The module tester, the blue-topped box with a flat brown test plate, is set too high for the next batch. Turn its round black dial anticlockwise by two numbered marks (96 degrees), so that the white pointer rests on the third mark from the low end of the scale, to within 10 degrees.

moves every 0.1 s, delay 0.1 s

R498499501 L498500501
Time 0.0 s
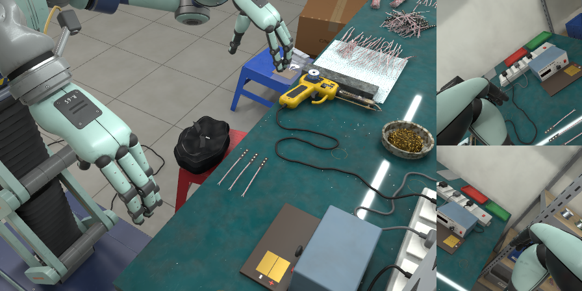C544 R471597330499600497582499443096t515488623i521606624m504606625r487607622e383579303 L520616434500600501418499558096t515512623i521394624m504394625r487393622e482617506

R499501501 L499501501
R499507501e505511502 L499507501e502509492
R499515501e505519502 L499515501e502517492
R499522501e504525502 L498522501e502523493
R499524501e504526502 L499524501e502525494
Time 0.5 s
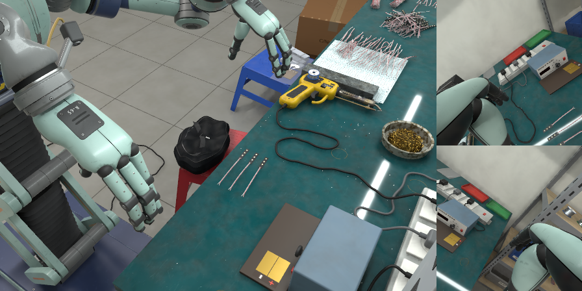C544 R471601330499600497582499443096t515488623i521606624m504606625r487607622e383582303 L520621434500600501419499558096t515512623i521394624m504394625r487393622e482621507

R499523501e504526502 L499523501e502525493
R498521501e505526502 L499522501e502524492
R498519501e505524502 L499520501e502522492
R499519501e505523502 L499519501e502521493
R499519501e505522502 L498518501e502521493
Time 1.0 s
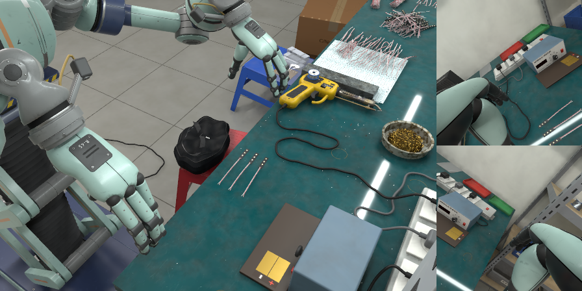C544 R471614330499600497582499443096t515488623i521606624m504606625r487607622e383594303 L520633434500600501419499558096t515512623i521394624m504394625r487393622e481633507

R499518501e505522502 L498518501e503521493
R499518501e505523502 L499519501e503522492
R499517501e505523503 L499517501e504522491
R499510501e506518503 L499510501e504516490
hold
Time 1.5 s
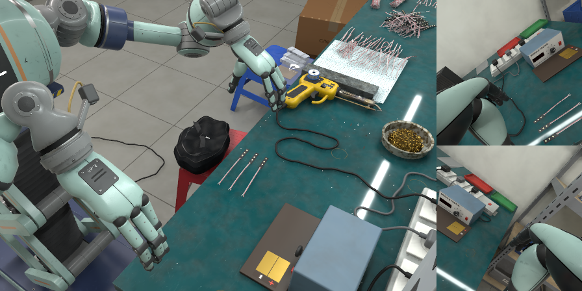C544 R471624330499600497582499443096t515488623i521606624m504606625r487607622e383605303 L520643434500600501419499558096t515512623i521394624m504394625r487393622e482643507

hold
hold
hold
R499501501
hold
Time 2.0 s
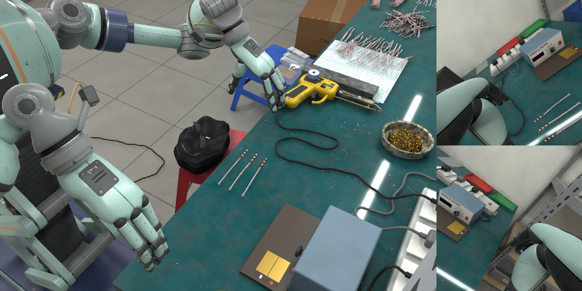C544 R471624330499600497582499443096t515488623i521606624m504606625r487607622e383606303 L520643434500600501419499558096t515512623i521394624m504394625r487393622e482644506

Li499500500m500513500r500505501
Li496500500m500539491r500528499
Li495500500m501557468r501560478
Li495500500m502547453r502560452
Lm502524459r504536447
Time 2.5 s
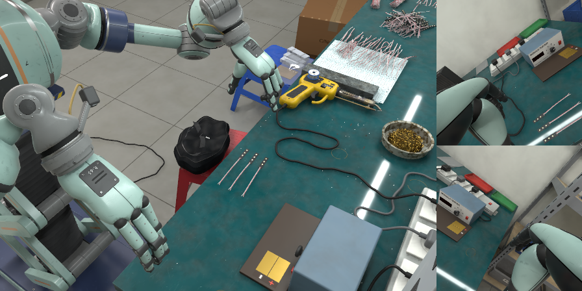C544 R471624330499600497582499443096t515488623i521606624m504606625r487607622e383606303 L520643434500600501419499558078t515512623i517395624m505443607r486439613e482645506

Lr502508469
Lr500501490
Lr500500496
Lm500500499
hold
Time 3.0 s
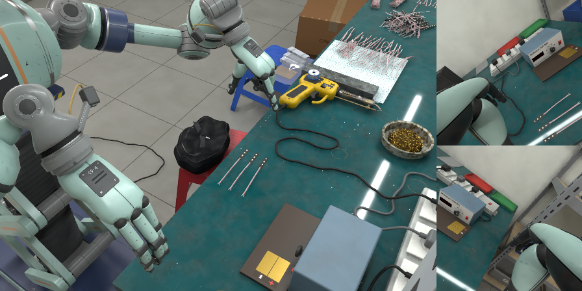C544 R471624330499600497582499443096t515488623i521606624m504606625r487607622e383606303 L520643434500600501419499558072t515512623i515395624m506456575r490460569e482645506

hold
hold
hold
hold
hold
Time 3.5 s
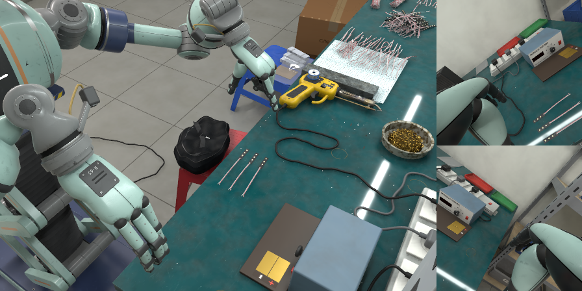C544 R471624330499600497582499443096t515488623i521606624m504606625r487607622e383606303 L520643434500600501419499558072t515512623i515395624m506456574r490460566e482645506

hold
hold
hold
hold
hold
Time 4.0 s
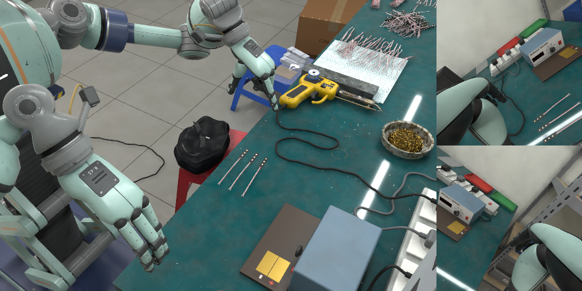C544 R471624330499600497582499443096t515488623i521606624m504606625r487607622e383606303 L520643434500600501419499558072t515512623i515395624m506456574r490460566e482645506

hold
hold
hold
hold
hold
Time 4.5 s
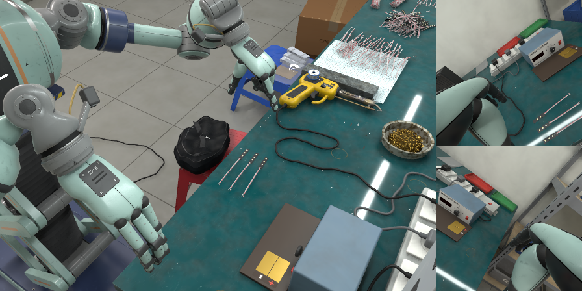C544 R471624330499600497582499443096t515488623i521606624m504606625r487607622e383606303 L520643434500600501419499558072t515512623i515395624m506456574r490460566e482645506

hold
hold
hold
hold
hold
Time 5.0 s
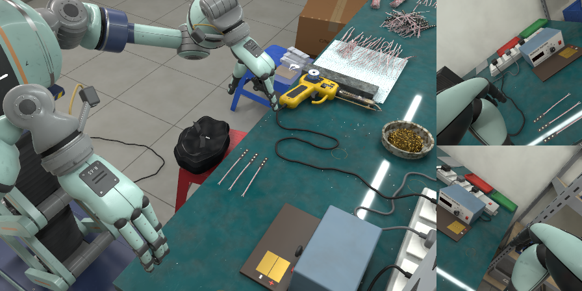C544 R471624330499600497582499443096t515488623i521606624m504606625r487607622e383606303 L520643434500600501419499558072t515512623i515395624m506456574r490460566e482645506

hold
hold
hold
hold
hold
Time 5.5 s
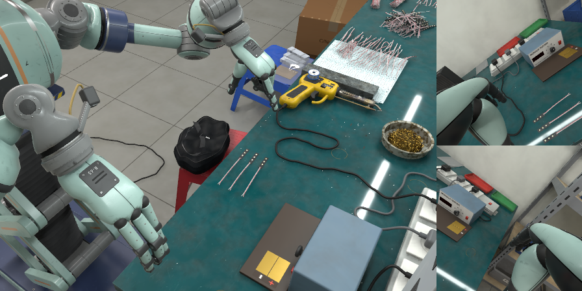C544 R471624330499600497582499443096t515488623i521606624m504606625r487607622e383606303 L520643434500600501419499558072t515512623i515395624m506456574r490460566e482645506

hold
hold
hold
hold
hold
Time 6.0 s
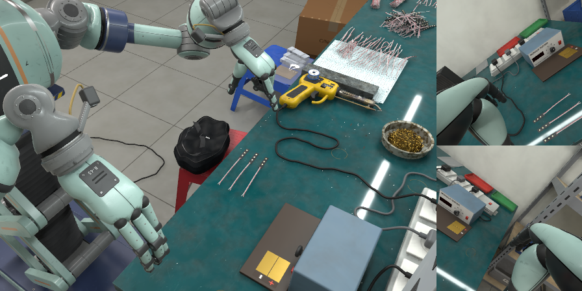C544 R471624330499600497582499443096t515488623i521606624m504606625r487607622e383606303 L520643434500600501419499558072t515512623i515395624m506456574r490460566e482645506

hold
hold
hold
hold
hold
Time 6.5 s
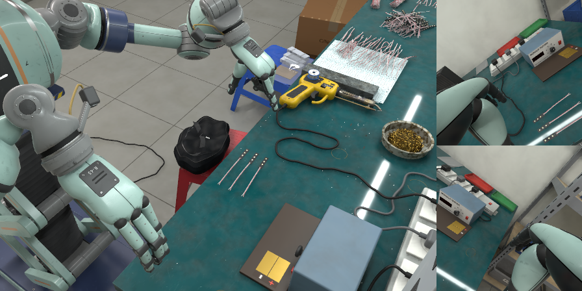C544 R471624330499600497582499443096t515488623i521606624m504606625r487607622e383606303 L520643434500600501419499558072t515512623i515395624m506456574r490460566e482645506

hold
hold
hold
hold
hold
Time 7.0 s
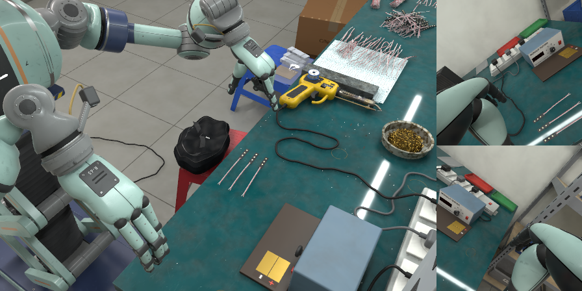C544 R471624330499600497582499443096t515488623i521606624m504606625r487607622e383606303 L520643434500600501419499558072t515512623i515395624m506456574r490460566e482645506

hold
hold
hold
hold
hold
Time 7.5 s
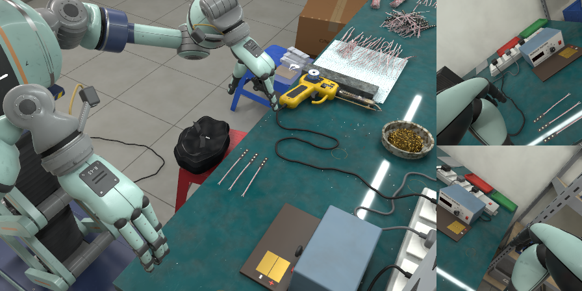C544 R471624330499600497582499443096t515488623i521606624m504606625r487607622e383606303 L520643434500600501419499558072t515512623i515395624m506456574r490460566e482645506

hold
hold
hold
hold
hold
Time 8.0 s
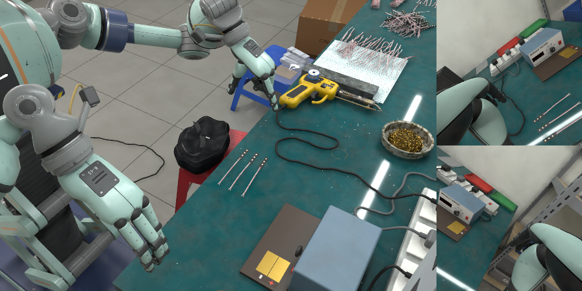C544 R471624330499600497582499443096t515488623i521606624m504606625r487607622e383606303 L520643435500600501419499558072t515512623i515395624m506456574r490460566e482645506

hold
hold
hold
hold
hold
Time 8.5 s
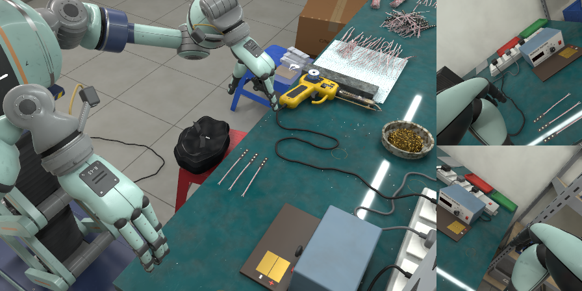C544 R471624330499600497582499443096t515488623i521606624m504606625r487607622e383606303 L520643435500600501419499558072t515512623i515395624m506456574r490460566e482645506

hold
hold
hold
L499501497499498499500t500497501i500508502
L499502493498497498500t500494502i500512502
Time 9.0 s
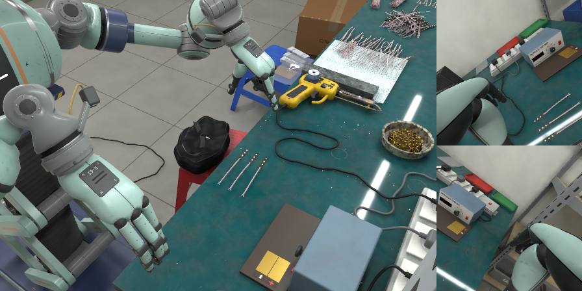C544 R471624330499600497582499443096t515488623i521606624m504606625r487607622e383606303 L520643434500600501418500558072t515512623i515395624m506456574r490460566e482645506

L499503489497495497500t500491501i500514501
L500503488496494496500t500489501i500512500
L501503487496494495500t500489500i500510500
L501503486496493495500t500490500i500510500
L499504484495492495500t500490500i500511500
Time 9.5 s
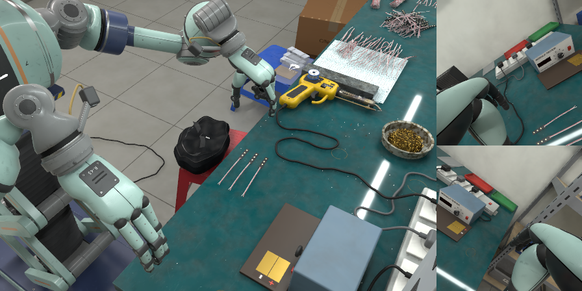C544 R471624330499600497582499443096t515488623i521606624m504606625r487607622e383606303 L520645428506600497414507550050t515500625i515413625m506456574r490460566e482647503

L499505482494492494500t500490500i500509500
L500506481494491494500t500490500i500505500
L501506479494490494500t500491500i500503500
L500507476494490493500t500499499i500505499
L500508474494490493500t501489498i502516497m500500498r500500498
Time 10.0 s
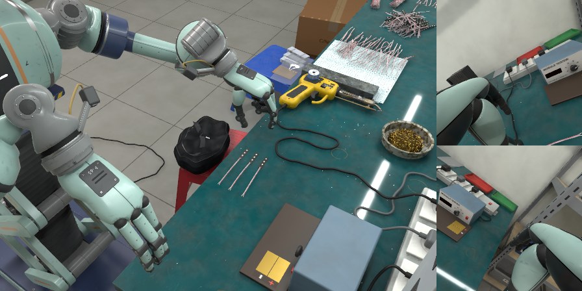C544 R471624330499600497582499443096t515488623i521606624m504606625r487607622e383606303 L522649416519598488408521533028t515484625i515425626m506456574r490460566e482652496

L500508473494489493500t500500499i500499500m500500501r500500499
L501507474494489493500t500497500i500499500m500500501
L501507474493489492500t499502501i499491502m500500501r500500501
L500509474493488492500
L499510473493488492500
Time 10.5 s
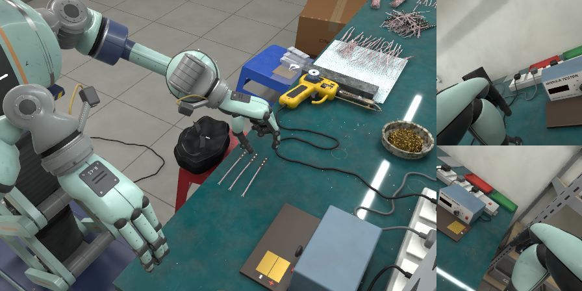C544 R471624330499600497582499443096t515488623i521606624m504606625r487607622e383606303 L524654401534592482408536511024t515481624i515427625m506456574r490460566e481659482

L500509473493488492500i500499500
L501508474493489492500
L502508474493488492500e493506469
L502508473492488492500e493505467
L501508472492488492500e491504465
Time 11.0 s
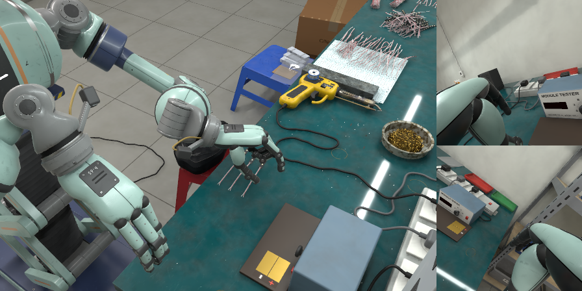C544 R471624330499600497582499443096t515488623i521606624m504606625r487607622e383606303 L526659385551584481414549486026t515481625i515425626m506456574r490460566e478664467

L500508472493489492500
L500506472494489492500
L501507475494489492500
L503507476493489492500
L502507476493490493500
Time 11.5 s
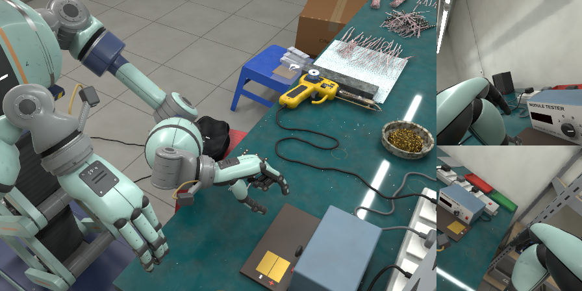C544 R471624330499600497582499443096t515488623i521606624m504606625r487607622e383606303 L529663370566574483427557463026t515481625i515425626m506456574r490460566e472665450

L501506477494491494500
L500507478495491494500
L500507479495491494500
L500505480495492494500e488482466
L500503482495493495500e491477469
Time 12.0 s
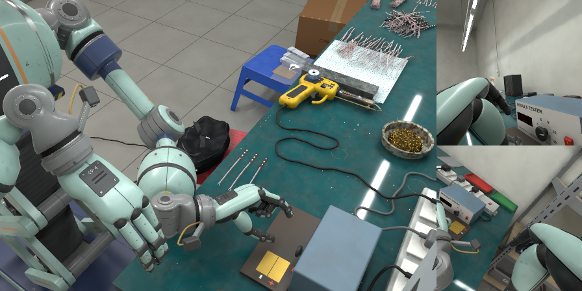C544 R471624330499600497582499443096t515488623i521606624m504606625r487607622e383606303 L531667358575565488440560447026t515481625i515425626m506456574r490460566e465663433

L501502485496494496500e490477469
L499502487496494496500e485479469
L499503490497495497500e484480471
L498502493497496497500e485481475
L499500497
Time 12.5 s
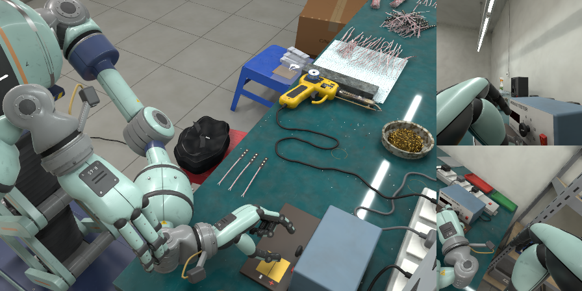C544 R471624330499600497582499443096t515488623i521606624m504606625r487607622e383606304 L532669349581558493452560436026t515481625i515425626m506456574r490460566e460654419

hold
hold
hold
L498498503
hold
L500499502
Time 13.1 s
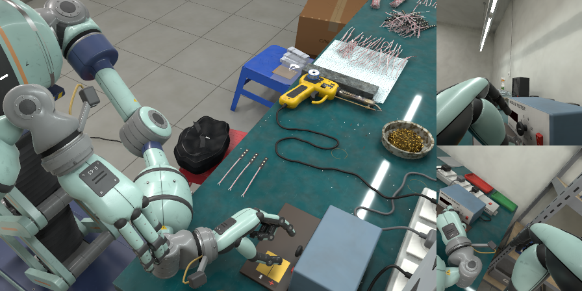C544 R471624330499600497582499443096t515488623i521606624m504606625r487607622e383606303 L533669348582557493454560434026t515481625i515425626m506456574r490460566e459651417

L502499502
L502500502e497488490
L502500502
L504500503501500499500
L503501503
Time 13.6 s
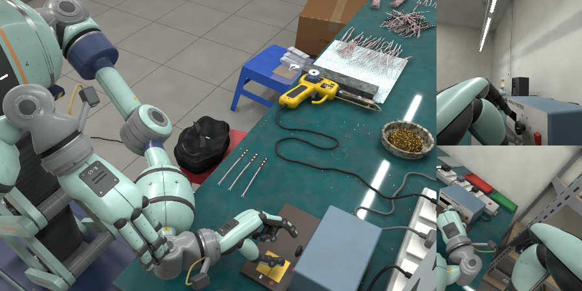C544 R471624330499600497582499443096t515488623i521606624m504606625r487607622e383606303 L534670348582556494454560434026t515481625i515425626m506456574r490460566e460649416

L502501503
L502501502
L503500502e492487486
L503500503e493486486
L503500505e492489487
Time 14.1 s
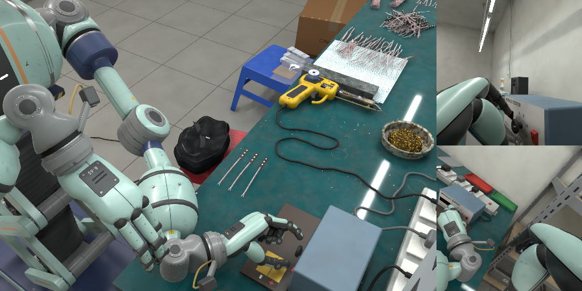C544 R471624330499600497582499443096t515488623i521606624m504606625r487607622e383606303 L537671347583556494454561435026t515481625i515425626m506456574r490460566e459648415

L501501505500500500500e491492487
L500501504501500500500e489491487
L499499504
hold
hold
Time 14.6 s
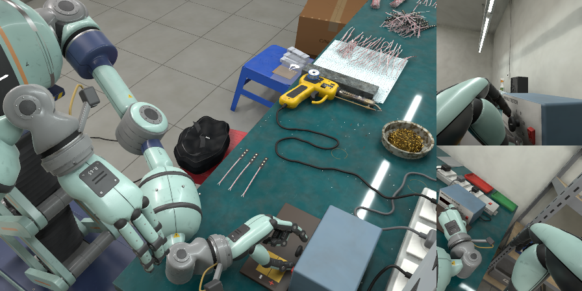C544 R471624330499600497582499443096t515488623i521606624m504606625r487607622e383606303 L539673347583556495455561435026t515481625i515425626m506456574r490460566e458645413

hold
hold
L497497506
L496497506
hold
hold
